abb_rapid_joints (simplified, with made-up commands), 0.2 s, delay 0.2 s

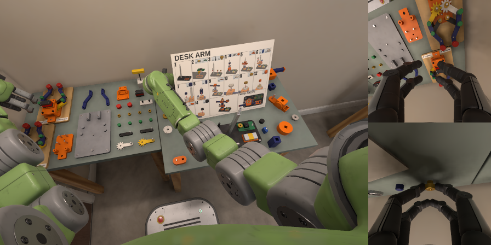R joints -22 33 10 48 124 68 127, 751 -61 30, 69 -28 -67, 37 93 0, 15, tips 18 -14 147, 18 17 146, -18 6 143, -18 -5 143. L joints 34 28 58 27 138 135 -11, 577 486 184, 16 -6 -99, 34 94 0, 30, tips 18 23 147, 18 -23 146, -18 -22 146, -18 23 147. Torso joints 692. Base. Camera 100 -10 721, 48 -9 -87, -19 -98 0
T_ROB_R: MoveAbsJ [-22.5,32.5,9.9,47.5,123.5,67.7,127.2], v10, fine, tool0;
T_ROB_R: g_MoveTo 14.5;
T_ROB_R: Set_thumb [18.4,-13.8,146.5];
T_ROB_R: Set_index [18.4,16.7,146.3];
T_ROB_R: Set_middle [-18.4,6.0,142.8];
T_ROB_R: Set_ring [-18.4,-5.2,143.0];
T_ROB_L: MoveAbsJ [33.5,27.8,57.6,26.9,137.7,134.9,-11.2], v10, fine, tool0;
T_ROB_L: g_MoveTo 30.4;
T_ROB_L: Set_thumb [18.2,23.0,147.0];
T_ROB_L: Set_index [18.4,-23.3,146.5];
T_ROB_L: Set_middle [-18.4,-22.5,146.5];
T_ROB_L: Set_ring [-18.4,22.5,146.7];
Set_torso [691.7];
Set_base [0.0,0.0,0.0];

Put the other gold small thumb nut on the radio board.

T_ROB_R: MoveAbsJ [-25.5,26.5,18.7,56.4,120.7,81.5,117.4], v300, fine, tool0;
T_ROB_R: g_MoveTo 0.0;
T_ROB_R: Set_thumb [18.3,1.9,139.7];
T_ROB_R: Set_index [18.4,-5.6,136.4];
T_ROB_R: Set_middle [-18.4,-5.2,137.2];
T_ROB_R: Set_ring [-18.4,7.4,137.3];
T_ROB_L: g_MoveTo 30.6;
T_ROB_L: Set_thumb [18.2,23.1,147.0];
T_ROB_L: Set_index [18.4,-23.9,146.5];
T_ROB_L: Set_middle [-18.4,-22.3,146.1];
T_ROB_L: Set_ring [-18.4,22.2,146.4];
